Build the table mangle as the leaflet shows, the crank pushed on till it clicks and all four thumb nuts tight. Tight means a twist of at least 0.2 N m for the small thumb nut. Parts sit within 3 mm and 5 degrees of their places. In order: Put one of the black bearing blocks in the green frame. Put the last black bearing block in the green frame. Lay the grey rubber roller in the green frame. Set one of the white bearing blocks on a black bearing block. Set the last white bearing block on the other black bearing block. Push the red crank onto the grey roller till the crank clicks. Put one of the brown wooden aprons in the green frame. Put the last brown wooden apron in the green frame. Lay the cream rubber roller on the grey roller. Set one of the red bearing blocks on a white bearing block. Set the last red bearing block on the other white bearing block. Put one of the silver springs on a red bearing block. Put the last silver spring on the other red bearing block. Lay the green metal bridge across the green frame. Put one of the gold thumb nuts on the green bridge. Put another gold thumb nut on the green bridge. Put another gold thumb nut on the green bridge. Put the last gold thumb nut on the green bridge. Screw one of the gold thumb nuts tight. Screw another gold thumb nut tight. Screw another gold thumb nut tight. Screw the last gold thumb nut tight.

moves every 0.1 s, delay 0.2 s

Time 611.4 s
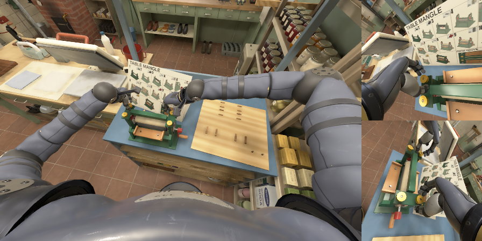C559 R487630343500600500416500554030t515525625i524569625m507570625r490540566l478539559e582559311 L431630356500600500521500402031t515476624i524431625m506430625r490460566l478461560e380596274

Rt500505500i500495500m500495500 Lt500496500i500505500m500504500
Rt500505500i500494500m500495500 Lt500496500i500505500m500504500
Rt500500499i500494500m500499500 Lt500496500i499500500m500504500
Rt500504499i499498499m500498499 Lt500501500i500499500m500504500
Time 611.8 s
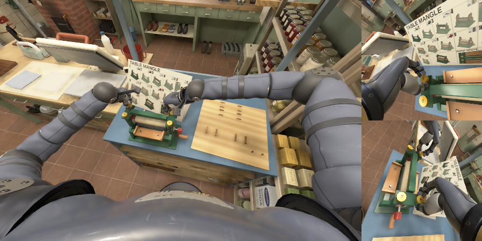C559 R487630343500600500416500554020t515529625i524564626m507565626r490540566l478539559e582559311 L431630356500600500521500402021t515471624i524435626m506435625r490460566l479461560e380596274

Rt501511497i499496498m499495498r500500498l501500499 Lt501497499i500503499m500501500
Rt502517496i498494498m499492497r500500497l501500497 Lt501491497i499507498m500503498r500500498l500500498
R500499499500502500500t501514496i499495498m499494497 L500500499500502500500t501490497r500500497
R500500499500516500500r500500497e499515498 L500500500500517500500t501489497m500504498l501500497
R500500500500533499500i499494498m500493497r500500497l500500498 L500500500500534500500t501489497i499507498m500505498r500500497l501499497
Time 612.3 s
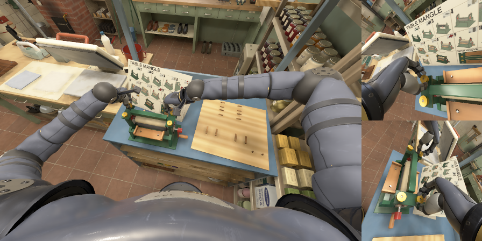C559 R487630343500600499417500555018t515531624i524563625m506564625r490540563l479539557e582559311 L431630355500600500520500402019t515469624i524435625m506436625r490460564l479461558e380595274

R500499500501541500500t501513496l500500498 L500500500500541499500t501488497r500500497
R499499500501543500500t501514496i499492498m500491497r500500497l501501498 L501500500499543499500t501486496i499508498m500506498l500500498
R500499500500544500500t502516495i498491498m500490497r500500497l501501498e471516504 L501500500500543499500t501485496i499509498r500500497l500500498
R500499501500543500500l500501498 L500500500500543499500m499507498l500500498
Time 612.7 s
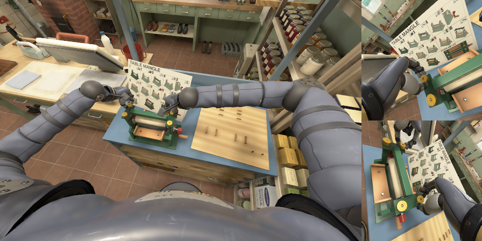C559 R487630343500600500460500592017t514531624i524563625m506565625r490540560l479540555e578569311 L431630356499600499463499407018t515469624i524436625m506437624r490460561l479460555e373586271

R500499500500542499500r500501498l500500498 L500500499500542499500t502484495r500499497l500499498
R501500500500543499500r499501498l500500498e460513502 L501500500500543499500l500499498
R501500500500547499500 L501500500500547499500
R501500499500544499500e460508499 L501500500501544499500r500499499
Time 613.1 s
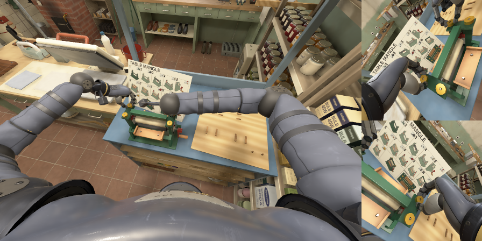C559 R487630343499600500524501597017t515531624i524562626m507564626r490541558l479540552e562576312 L431630356500600499414499448017t515468624i524436625m505437625r490459558l479460553e373583276

R501499499500525499500t501517494i499492497r500501499l500501499 L501500500501526499500l500499499
L502499499
L502499499500501501500t499485495i498509497r499499499
Rr500502499
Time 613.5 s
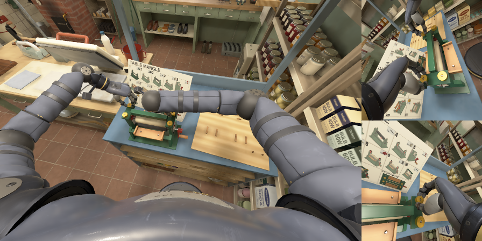C559 R487630343500600500561500579017t515531624i524562625m507564626r490541556l478541551e552578312 L431630356501600500401501488017t516468624i524436625m505437625r490459557l478459551e379585283

hold
R501499499500498500500t501511497i499495499m499494498r500501500 L501499499500498500500t500490497i499505498m500504498
R501498499500494500500t500503500i500499500m500499500r500499500 L501499499500494500500t500497500i500501500m500501500
R501498499500486500500t500499500i500501500m500501500 L501498499500486501500t500501500i500499500m500499500
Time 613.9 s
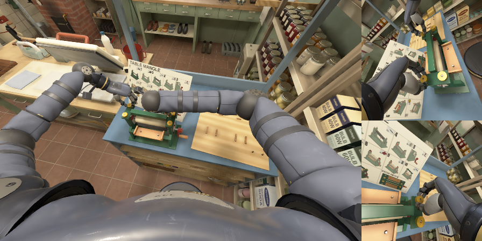C559 R487630343500600500560500580017t515531624i524562625m506564626r490543556l478542551e552578312 L431630356501600499401501487017t515469624i524437625m505437625r490458556l478458551e378585283

R501498500500470500500t500498500i500502500m501502500r500499500 L501498499500470501500t501502500i500498500m500497500
R501498499500457501500t499497499i500503499m500504499e538484503 L500499499500457500500t501503500i500496500m500496500
R502499499500454501500t499495500i500506500m500505500r500499501l500500501 L501499499501454500500t501505500i500495500m500494500r500501501l500500501e486495476
R502500499500454500500t499493500i500507500m500506500r500499502l500499503 L502499499501455500500t500507500i500494500m500494500r500501504l501502503e498513480
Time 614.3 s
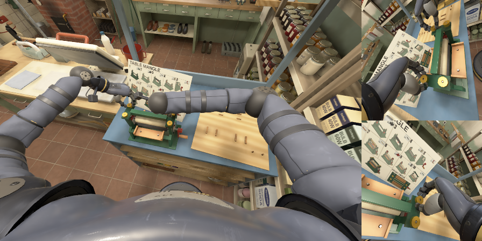C559 R487630343500600500523500597023t516528625i524565625m507566626r490542556l478542551e562573313 L431630356500600499415499447023t515472624i524434625m505435625r490458556l478458551e373583275

R501500500500453500500t500495500m500504500r500499506 L502500500500454500500t500505500m501496500l501502506e511532484
R500500500499452501500l501498505 L500501501500452501500r500501507l500501504e518535492
R500500500499454501500l500499504 L499501501500453501500t500501500m501499500l500500502
R500501500499457501500r500500502l500500503e517474499 L499501500500456501500r500500505l500500502
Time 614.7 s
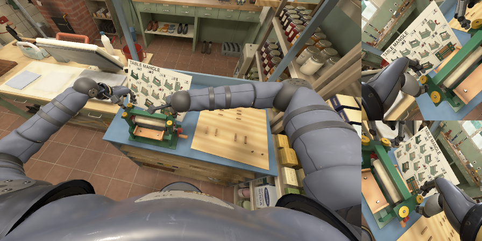C559 R487630343501600500453501588035t515522624i524571625m507572625r490540561l478540554e578566312 L431630356501600499470499405034t515478624i524428625m506429625r490459561l479460556e376592269

R500501501500463501500i499500500r500500502l500500503e507471502 L500501500500463501500r500500502
R500499502500480502500 L500500500500480501500
R500500501500494501500r500500502 L499500500499494501500r500500501l500500502
Rr500500502
